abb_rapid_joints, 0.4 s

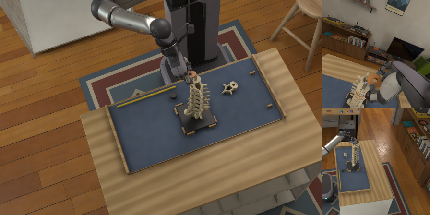R joints 121 82 82 117 -91 -69 64, 479 -226 1158, 10 44 -89, 96 -28 -3, 15, tips 14 20 91, 14 58 92, 5 38 53, -8 37 47. Torso joints 806. Base. Camera 1182 -480 2475, -43 8 -90, 33 94 -7
MoveAbsJ [121.4,81.6,82.1,117.2,-91.0,-68.6,64.1], vmax, fine, tool0;
g_MoveTo 15.5;
Set_thumb [13.8,20.1,90.7];
Set_index [14.0,58.5,91.6];
Set_middle [5.3,37.8,52.6];
Set_ring [-8.3,36.7,46.6];
Set_torso [805.8];
Set_base [0.0,0.0,0.0];

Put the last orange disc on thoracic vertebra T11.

MoveAbsJ [121.1,78.6,82.1,113.7,-84.4,-69.5,56.8], vmax, fine, tool0;
g_MoveTo 0.0;
Set_thumb [14.7,30.1,86.5];
Set_index [15.5,50.2,88.8];
Set_middle [5.3,37.8,52.5];
Set_ring [-8.3,36.8,46.6];
Set_base [0.1,-0.1,0.0];
